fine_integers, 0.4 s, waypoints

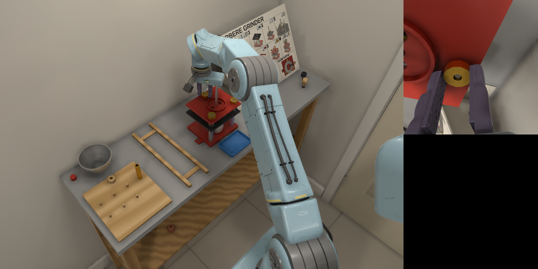R 663 -278 952, 0 0 -100, 86 52 0, 27. Base. Camera 19 331 1705, 49 -46 -74, -69 -73 0
66265,-27780,95206,-15409,-27354,-53,2651,0,0,0

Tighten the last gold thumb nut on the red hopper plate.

66290,-27918,95211,-15362,-27388,-43,4151,-3,1,2
